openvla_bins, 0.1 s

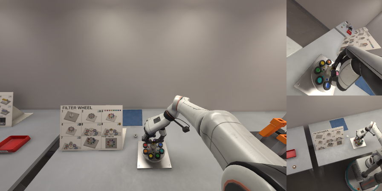R 62 290 585, 0 88 47, -100 3 -6, 3, tips 25 49 154, 26 83 156, 9 64 91, -14 60 81, -31 58 74. Base. Camera 629, 0 -88 -47

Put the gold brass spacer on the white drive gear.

128 131 129 128 128 128 0 128 128 128 128 128 128 128 128 128 128 128 128 128 128 128 128 128 128
